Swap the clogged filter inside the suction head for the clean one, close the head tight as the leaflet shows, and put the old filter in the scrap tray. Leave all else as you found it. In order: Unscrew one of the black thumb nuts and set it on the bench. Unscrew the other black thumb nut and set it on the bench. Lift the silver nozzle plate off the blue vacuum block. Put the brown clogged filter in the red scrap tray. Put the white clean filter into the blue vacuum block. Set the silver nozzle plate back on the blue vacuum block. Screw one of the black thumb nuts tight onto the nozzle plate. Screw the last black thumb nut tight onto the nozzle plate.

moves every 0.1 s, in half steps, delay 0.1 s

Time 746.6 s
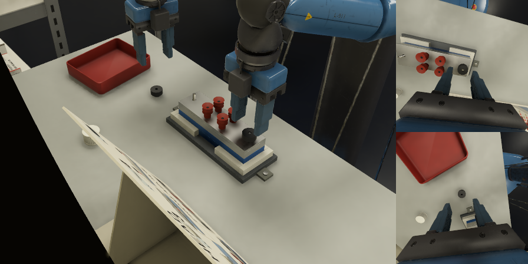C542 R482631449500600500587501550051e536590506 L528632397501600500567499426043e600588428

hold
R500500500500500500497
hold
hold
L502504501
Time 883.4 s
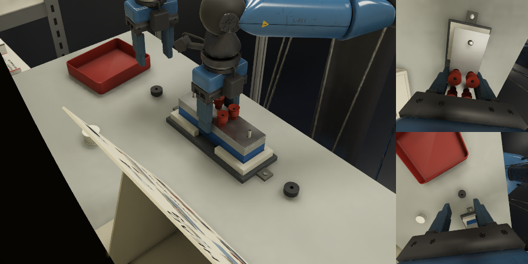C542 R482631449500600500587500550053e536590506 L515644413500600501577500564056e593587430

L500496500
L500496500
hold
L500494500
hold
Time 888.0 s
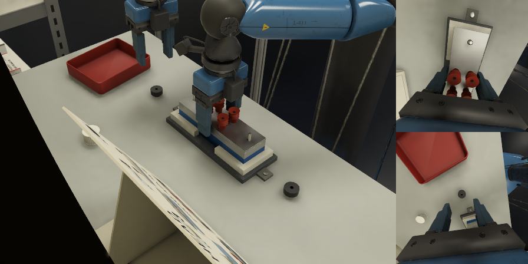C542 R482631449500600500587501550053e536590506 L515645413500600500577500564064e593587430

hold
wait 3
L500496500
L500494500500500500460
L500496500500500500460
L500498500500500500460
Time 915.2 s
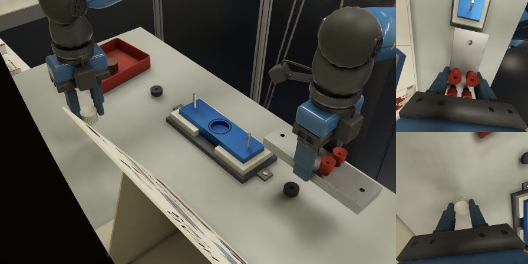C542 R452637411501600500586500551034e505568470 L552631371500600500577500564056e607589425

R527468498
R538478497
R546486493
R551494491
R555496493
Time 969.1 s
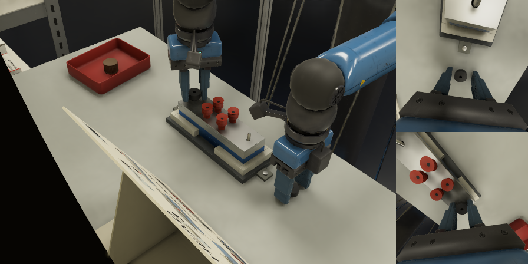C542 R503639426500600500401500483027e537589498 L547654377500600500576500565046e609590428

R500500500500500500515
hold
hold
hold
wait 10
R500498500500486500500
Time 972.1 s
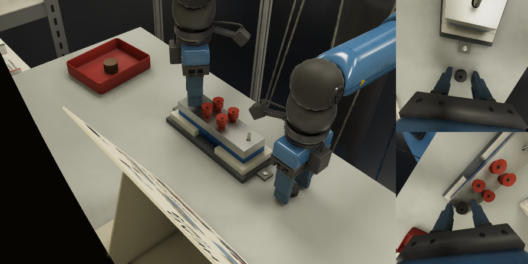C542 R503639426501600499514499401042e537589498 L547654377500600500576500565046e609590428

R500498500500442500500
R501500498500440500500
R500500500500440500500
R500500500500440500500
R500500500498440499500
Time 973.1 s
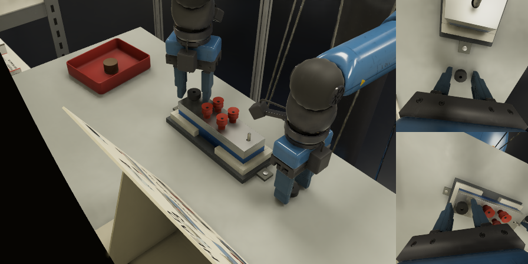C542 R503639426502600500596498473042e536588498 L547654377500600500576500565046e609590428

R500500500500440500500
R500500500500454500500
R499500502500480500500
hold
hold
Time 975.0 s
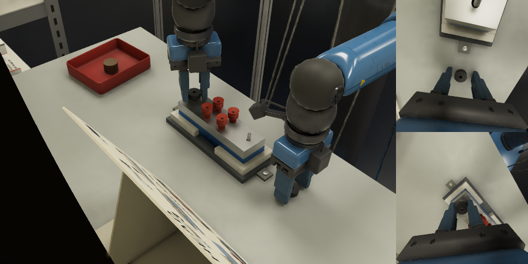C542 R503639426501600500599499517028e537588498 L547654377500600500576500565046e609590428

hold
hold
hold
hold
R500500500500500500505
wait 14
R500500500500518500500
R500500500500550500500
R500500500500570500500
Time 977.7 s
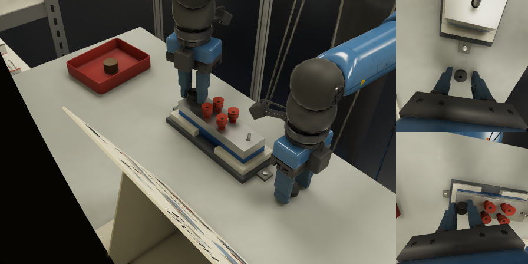C542 R503639426501600499582499443027e537589498 L547654377500600500576500565046e609590428

R500500500501578498500
R500500500500578500500
R500500500500578500500
R500500500500578500500
R500500500500576500500
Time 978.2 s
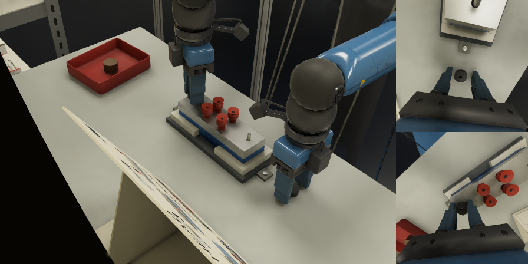C542 R503639426501600499529499404027e537589498 L547654377500600500576500565046e609590428

R500500500500576500500
R500500500500578500500
R500500500501578498500
R500500500501578498500
R500500500502578501500
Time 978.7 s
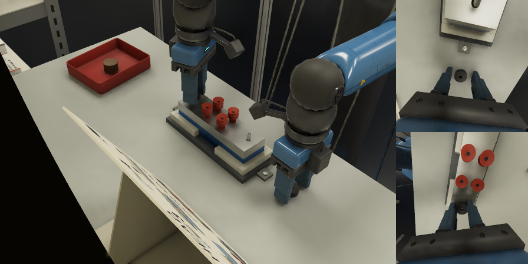C542 R503639426500600499456499410027e537589499 L547654377500600500576500565046e609590428

R500500500502576501500
R500500500501576498500
R500500500500578500500
R500500500500560500500
R500500500500528500500
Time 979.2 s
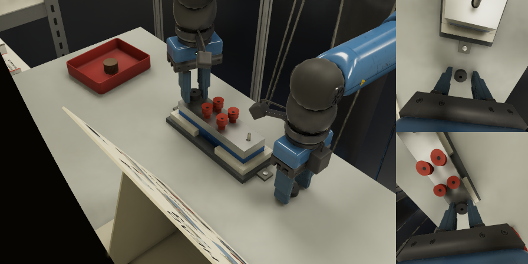C542 R503639426500600500407500464027e537589498 L547654377500600500576500565046e609590428

hold
hold
R500500500500500500515
hold
hold
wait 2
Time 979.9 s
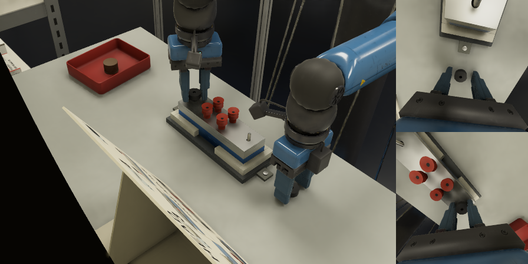C542 R503639426500600500401500483027e537589498 L547654377500600500576500565046e609590428

hold
hold
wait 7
R500498500500486500500
R500498500500462500500
R500500500500446500500
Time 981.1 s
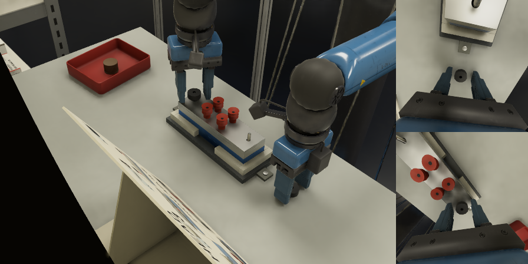C542 R503639426500600500403500475042e537589498 L547654377500600500576500565046e609590428

R500500500500440500500
R500500500500440500500
R500500500500440500500
R502500501500440500500
R502498501498440499500
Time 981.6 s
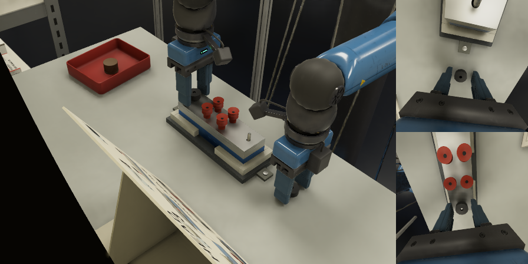C542 R503639426500600500428500430042e537589498 L547654377500600500576500565046e609590428

R499498502498440499500
R499500502500440500500
R500500500500440500500
R501500498500440500500
R500500500500440500500
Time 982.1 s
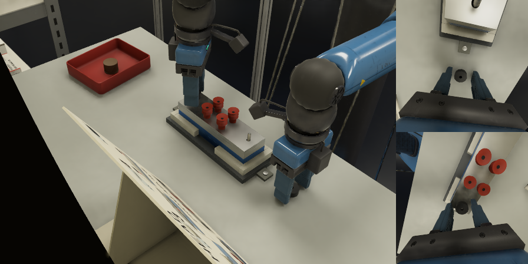C542 R503639426501600499484499401042e537589499 L547654377500600500576500565046e609590428

R502500501500440500500
R502500501499442502500
R500500500499440502500
R499498502500440500500
R499498502500440500500
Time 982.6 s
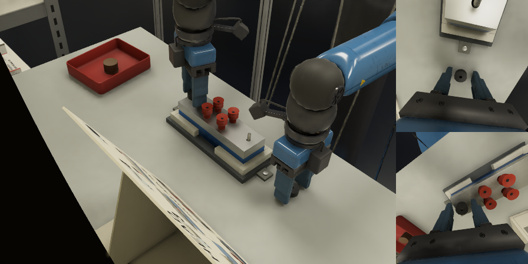C542 R503639426500600499536499407042e537589499 L547654377500600500576500565046e609590428

R498500499500440500500
R500500500500440500500
R500500500500440500500
R500500500500440500500
R500498500500442500500
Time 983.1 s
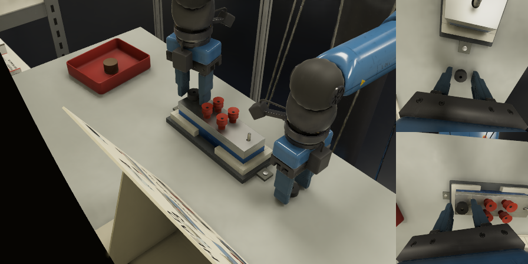C542 R503639426501600499585499447042e537589498 L547654377500600500576500565046e609590428

R500498500500442500500
R501500498500440500500
R502500501500440500500
R502500501500440500500
R500500500500454500500
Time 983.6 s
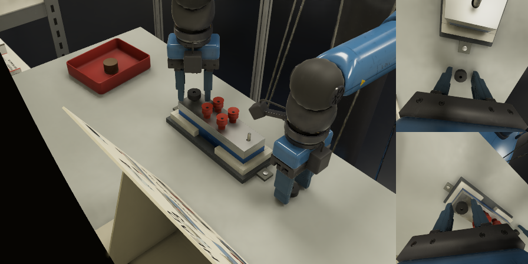C542 R503639426502600500600498501042e536588498 L547654377500600500576500565046e609590428

R500498500500478500500
hold
R499500502
hold
hold
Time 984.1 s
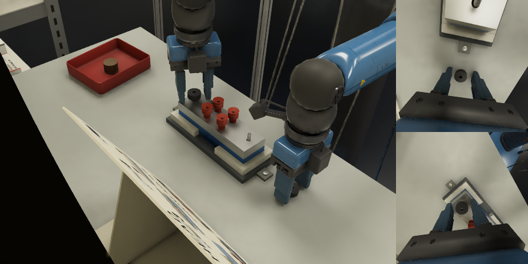C542 R503639426502600500599498517042e536588498 L547654377500600500576500565046e609590428

hold
hold
R500500500500500500495
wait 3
R500498500500500500495
hold
R500500500500500500495
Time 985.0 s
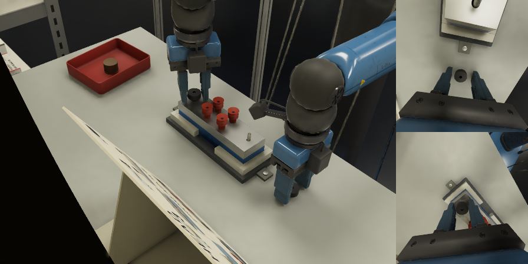C542 R503639426502600501599498517032e536588498 L547654377500600500576500565046e609590428

R500500500
R500500500500500500495
hold
hold
hold
R500500500500500500505
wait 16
R500500500500518500500
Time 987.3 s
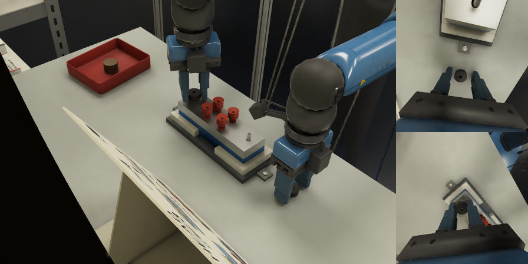C542 R503639426502600501599498517027e536588498 L547654377500600500576500565046e609590428

R500500500500550500500
R500500500500572500500
R500500500500576500500
R500500500500576500500
R500500500500578500500
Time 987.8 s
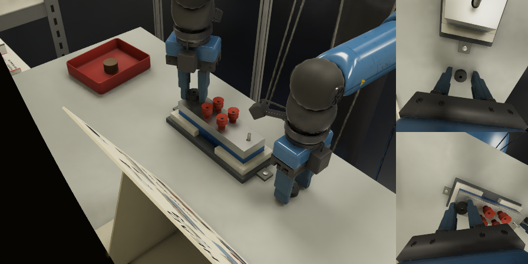C542 R503639426502600500595498470027e536588498 L547654377500600500576500565046e609590428

R500500500500578500500
R500500500500578500500
R500500500500578500500
R500500500500576500500
R500500500500576500500
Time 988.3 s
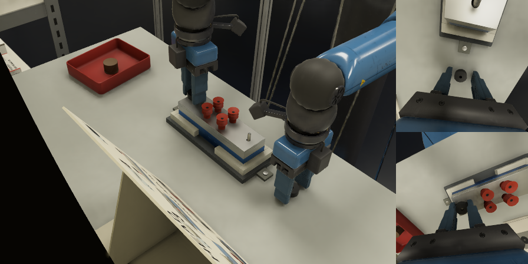C542 R503639426501600499543498409027e537589499 L547654377500600500576500565046e609590428

R500500500500578500500
R500500500501578498500
R500500500501578498500
R500500500502578501500
R500500500502576501500
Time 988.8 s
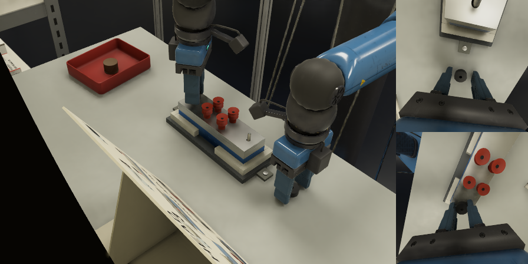C542 R503639426500600499470499405027e537589499 L547654377500600500576500565046e609590428

R500500500500576500500
R500500500500578500500
R500500500501578498500
R500500500501578498500
R500500500500578500500
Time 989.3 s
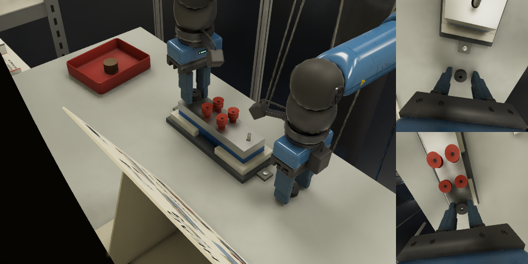C542 R503639426500600499413499451027e537589499 L547654377500600500576500565046e609590428

R500500500500560500500
R500500500500528500500
hold
hold
R500500500500500500515
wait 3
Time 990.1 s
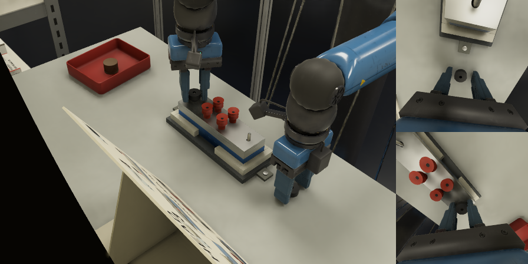C542 R503639426499600499401499484027e537589498 L547654377500600500576500565046e609590428

hold
hold
hold
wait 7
R500498500500486500500
R500498500500462500500
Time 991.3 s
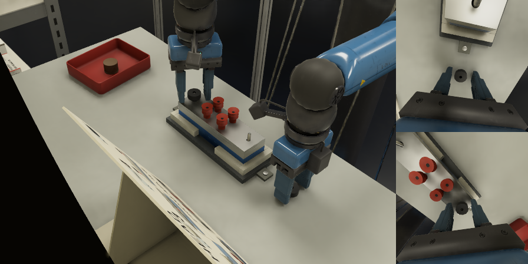C542 R503639426499600499401499484042e537589498 L547654377500600500576500565046e609590428

R500500500500446500500
R500500500500440500500
R500500500500440500500
R500500500500440500500
R501500503500440500500
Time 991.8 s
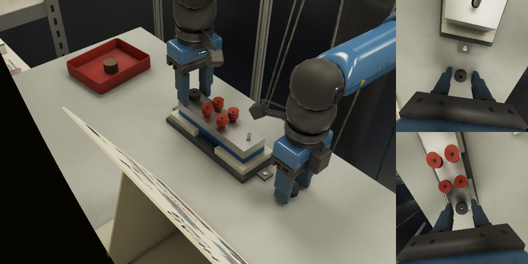C542 R503639426500600499417499444042e537589498 L547654377500600500576500565046e609590428

R501498503498440499500
R500498500498440499500
R500500500500440500500
R500500500500440500500
R500500500500440500500
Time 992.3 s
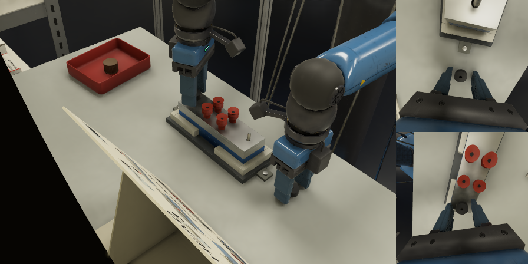C542 R503639426501600499467499406042e537589499 L547654377500600500576500565046e609590428

R500500500500440500500
R502500501500440500500
R502500501499442502500
R500498500499440502500
R500498500500440500500
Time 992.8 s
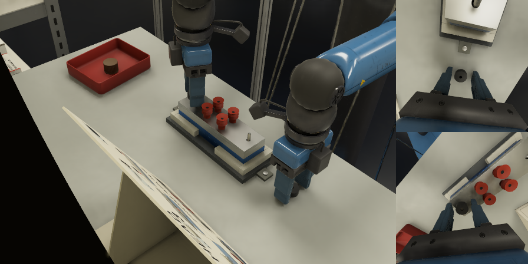C542 R503639426501600499519499402042e537589499 L547654377500600500576500565046e609590428

R500500500500440500500
R500500500500440500500
R500500500500440500500
R500500500500440500500
R500500500500440500500
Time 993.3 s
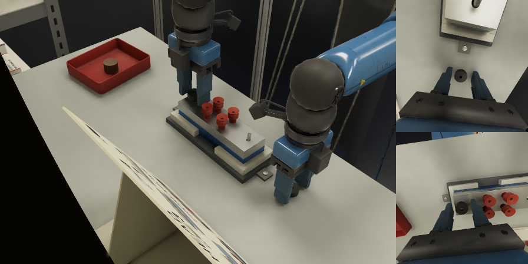C542 R503639426501600499570498428042e537588498 L547654377500600500576500565046e609590428

R500498500500442500500
R500498500500442500500
R500500500500440500500
R499500502500440500500
R499500502500440500500
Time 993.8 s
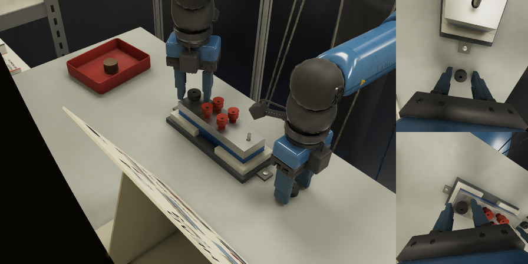C542 R503639426502600500599498484042e536588498 L547654377500600500576500565046e609590428

R500500500500454500500
R500498500500478500500
R500498500
hold
hold
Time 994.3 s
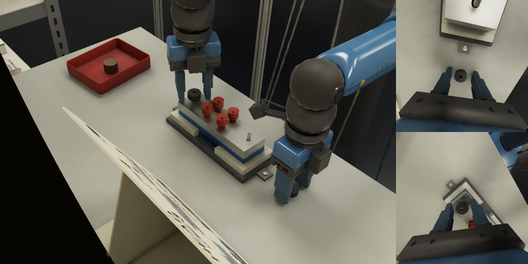C542 R503639426502600501599498517042e536588497 L547654377500600500576500565046e609590428

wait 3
R500500500500500500495
hold
hold
R500500500500500500495
hold
R502498501500500500495
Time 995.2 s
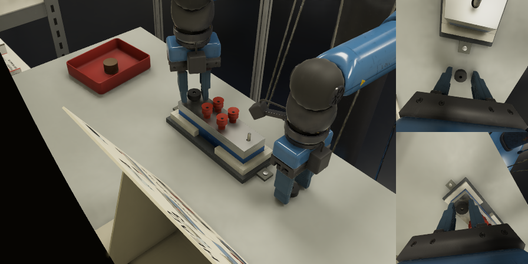C542 R503639426502600501599498517032e536588497 L547654377500600500576500565046e609590428

hold
R500498500500500500495
hold
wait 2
R500498500498500499505
hold
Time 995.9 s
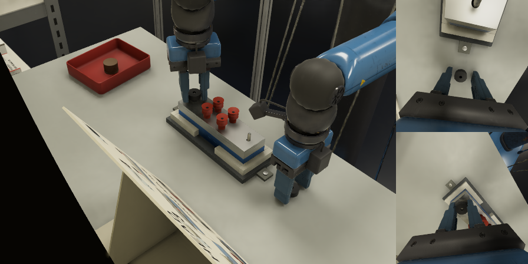C542 R503639426502600501599498517027e536588497 L547654377500600500576500565046e609590428

R500498500500500500500
hold
hold
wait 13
R500498500500518500500
R500498500500550500500
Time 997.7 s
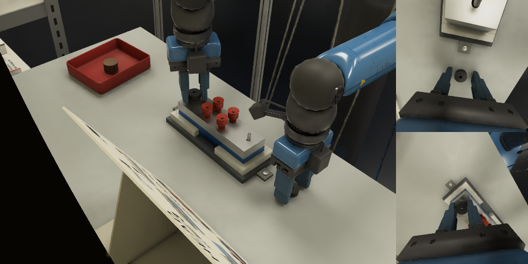C542 R503639426502600500599498515027e536588497 L547654377500600500576500565046e609590428

R500498500500572500500
R500498500500578500500
R500498500502576501500
R500498500502576501500
R500498500500578500500
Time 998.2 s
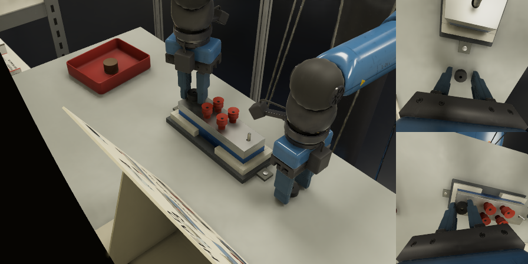C542 R503639426502600500586498449027e536588498 L547654377500600500576500565046e609590428

R500498500500578500500
R500498500500578500500
R502498501500578500500
R502498501500576500500
R500498500502576501500
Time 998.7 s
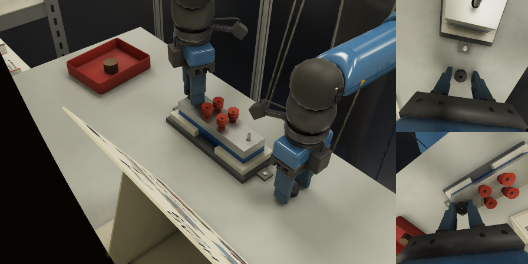C542 R503639426501600499535498406027e537589499 L547654377500600500576500565046e609590428

R500498500502578501500
R500498500500578500500
R502498501500576500500
R502498501500576500500
R502498501500578500500
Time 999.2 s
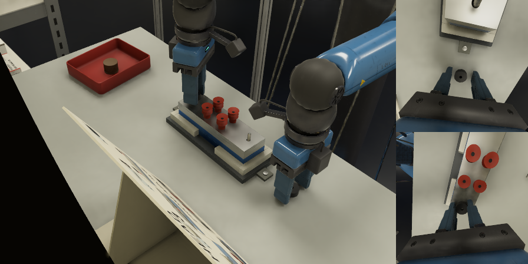C542 R503639426500600499456499410027e537589499 L547654377500600500576500565046e609590428

R500500500500578500500
R500500500501578498500
R500500500501578498500
R500498500500576500500
R500498500500558500500
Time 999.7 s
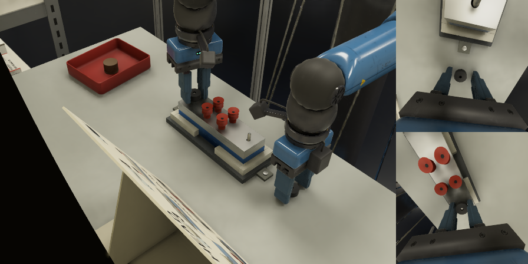C542 R503639426499600499406499465027e537589499 L547654377500600500576500565046e609590428

R500498500500528500500
hold
hold
R500500500500500500515
hold
hold
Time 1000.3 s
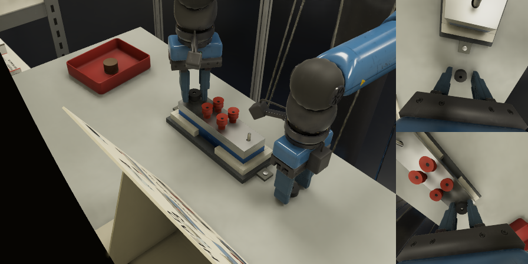C542 R503639426499600499401499484027e537589499 L547654377500600500576500565046e609590428

hold
hold
hold
hold
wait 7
R500498500500486500500
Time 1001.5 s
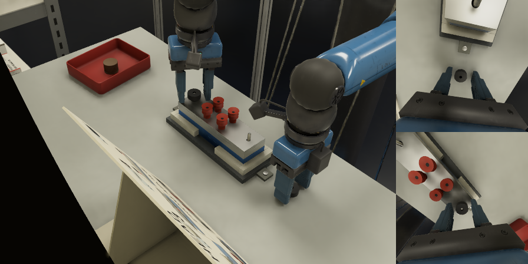C542 R503639426499600499401499484042e537589499 L547654377500600500576500565046e609590428

R500498500500462500500
R500500500500446500500
R500500500500440500500
R502500501500440500500
R502498501500440500500
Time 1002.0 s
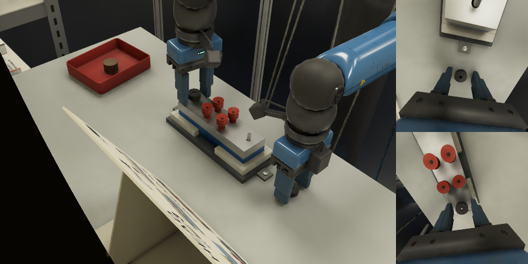C542 R503639426500600499417499444042e537589499 L547654377500600500576500565046e609590428

R500500500500440500500
R500500500498440499500
R500500500498440499500
R500498500500440500500
R500498500500440500500
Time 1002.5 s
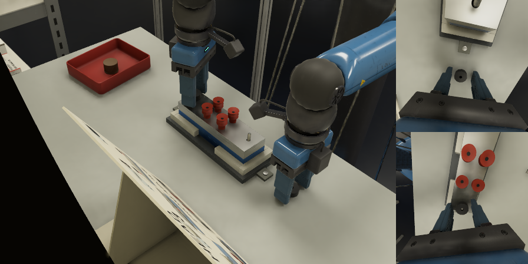C542 R503639426501600498462499408042e537589499 L547654377500600500576500565046e609590428

R500500500500440500500
R500500500500440500500
R500500500500440500500
R500500500500440500500
R500500500500440500500
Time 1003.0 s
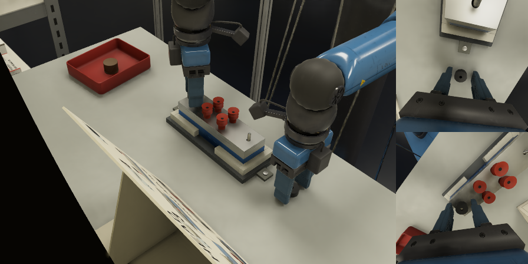C542 R503639426502600499513498401042e537589498 L547654377500600500576500565046e609590428

R502500501499442502500
R502498501499440502500
R500498500500440500500
R500500500500440500500
R499500502500440500500
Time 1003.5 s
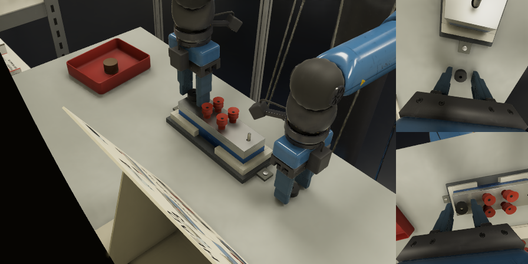C542 R503639426502600499570498428042e537588498 L547654377500600500576500565046e609590428

R499500502500440500500
R500500500500440500500
R500500500500440500500
R500498500500442500500
R500498500500442500500
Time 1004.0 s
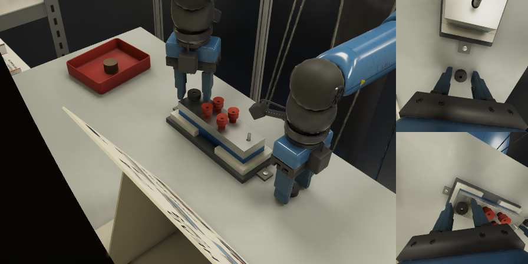C542 R503639426502600500598498478042e536588498 L547654377500600500576500565046e609590428

R500500500500440500500
R500500500500454500500
R500498500500478500500
hold
hold
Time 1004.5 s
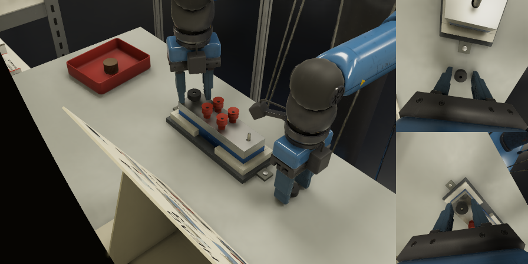C542 R503639426502600501599498517042e536588497 L547654377500600500576500565046e609590428

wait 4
R500500500500500500495
hold
hold
hold
R502500501500500500495
R502500501500500500495
